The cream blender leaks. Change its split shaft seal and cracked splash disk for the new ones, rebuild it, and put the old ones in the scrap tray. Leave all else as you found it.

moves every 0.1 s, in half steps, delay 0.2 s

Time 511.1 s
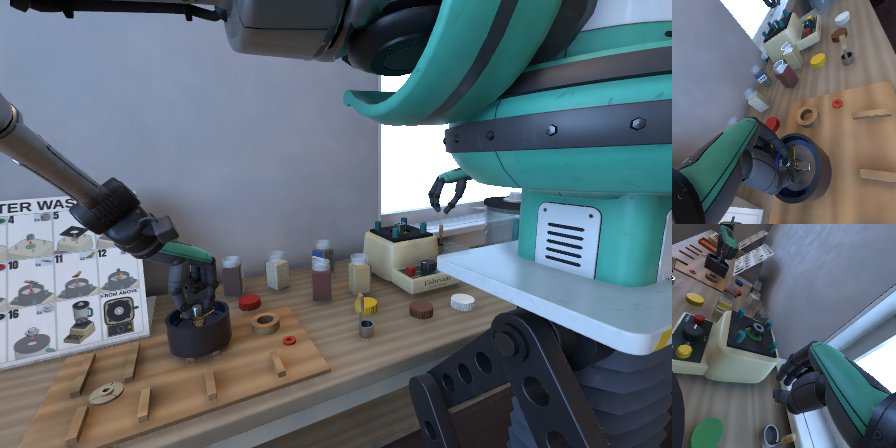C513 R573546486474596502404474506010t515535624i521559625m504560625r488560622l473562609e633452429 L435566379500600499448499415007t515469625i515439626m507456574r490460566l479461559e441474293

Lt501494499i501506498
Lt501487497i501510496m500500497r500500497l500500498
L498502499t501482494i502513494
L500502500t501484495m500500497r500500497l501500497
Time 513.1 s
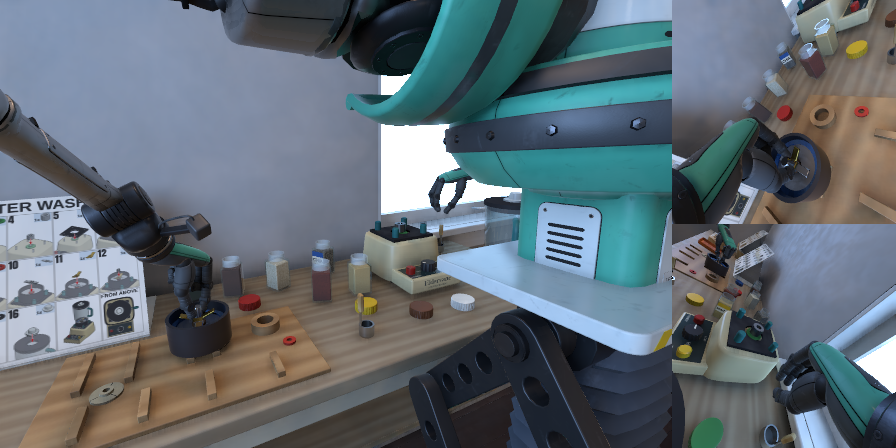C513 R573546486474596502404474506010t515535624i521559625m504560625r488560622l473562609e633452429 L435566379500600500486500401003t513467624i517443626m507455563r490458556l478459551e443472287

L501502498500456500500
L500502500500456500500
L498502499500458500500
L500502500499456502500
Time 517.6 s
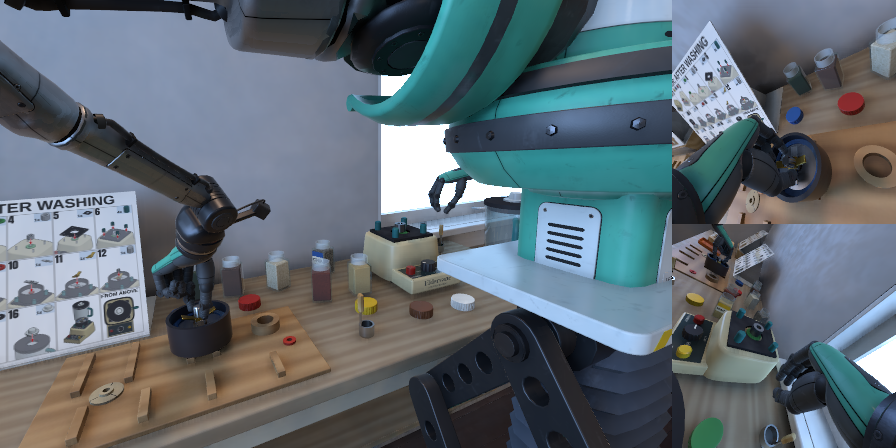C513 R573546486474596502404474506010t515535624i521559625m504560625r488560622l473562609e633452429 L435566380499600499572500431014t515474624i515432625m507457574r490460566l479461559e442473290

L501498498499556497500
L501498498500556500500
L498498499500554500500
L500500500500552500500
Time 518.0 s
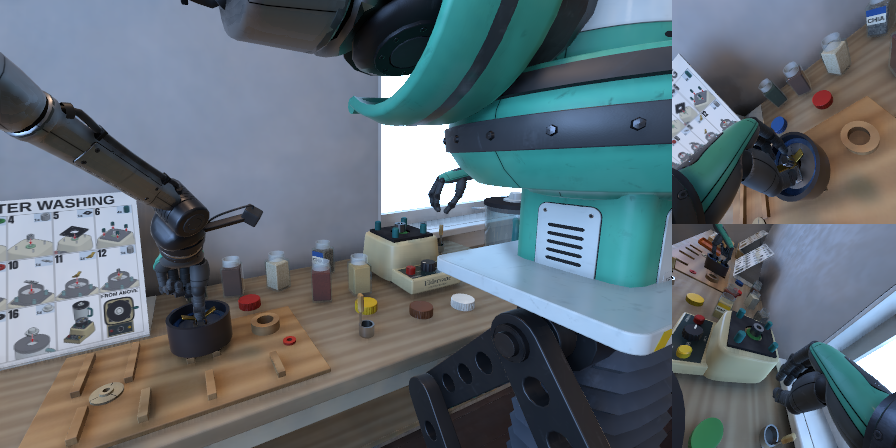C513 R573546486474596502404474506010t515535624i521559625m504560625r488560622l473562609e633452429 L435566379500600499540499408014t515474624i515432625m507457574r490460566l479461559e444471286

L497498501500550500500
L499500502500548500500
L499500502500548500500
L502500501500552500500
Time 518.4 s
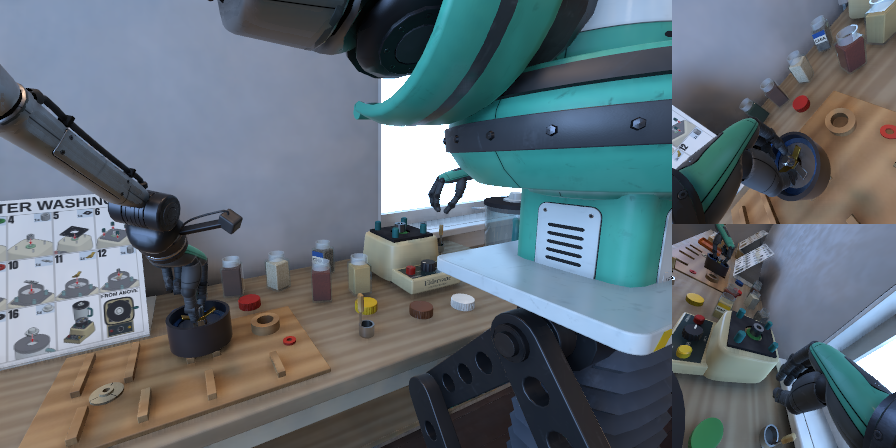C513 R573546486474596502404474506010t515535624i521559625m504560625r488560622l473562609e633452429 L435566379499600499506499400014t515474624i515432625m507457574r490460566l479461559e443469287

L502498501501554498500
L502498501501554498500
L502498501501550498500
L502498501500538500500
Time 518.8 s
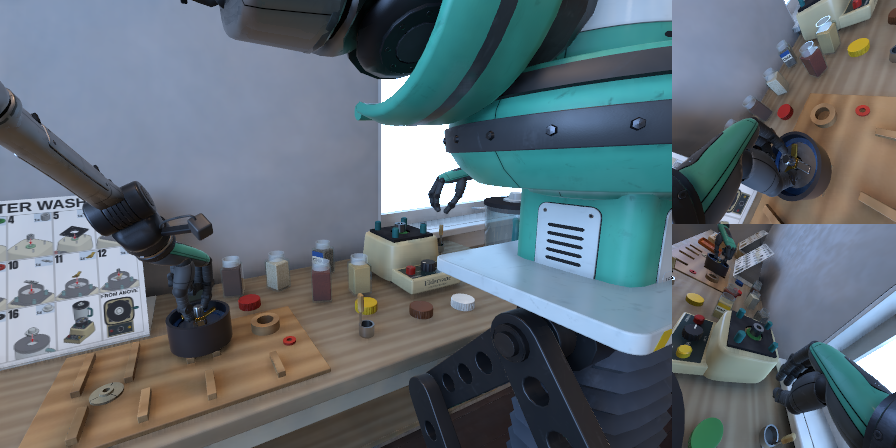C513 R573546486474596502404474506010t515535624i521559625m504560625r488560622l473562609e633452429 L435566379499600499471499404014t515474624i515432625m507457574r490460566l479461559e442472290

L502498501500526500500
hold
hold
hold
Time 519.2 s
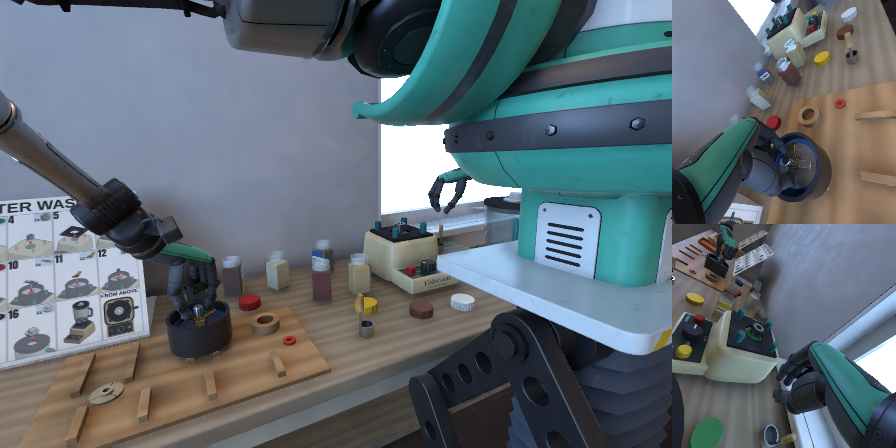C513 R573546486474596502404474506010t515535624i521559625m504560625r488560622l473562609e633452429 L435566380499600500448499414014t515474624i515432625m507457574r490460566l479461559e441473293

L500500500t500495500i500505500
hold
Lt500495500i500505500
Lt499501500i500506500
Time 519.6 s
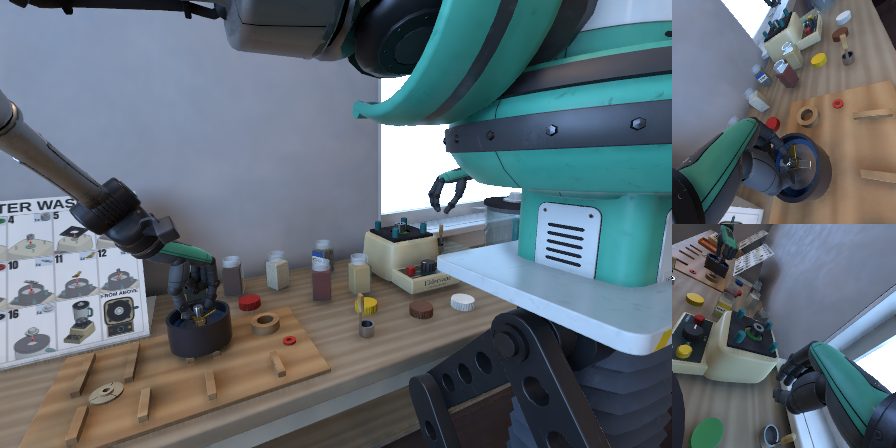C513 R573546486474596502404474506010t515535624i521559625m504560625r488560622l473562609e633452429 L435566380499600500448499414009t515471625i515436626m507457574r490460566l479461559e441473293

Li500505500
Lt500501500i501506500
Lt500494499i501504499
Lt501489498i502508497m500500498r500500498l500499498
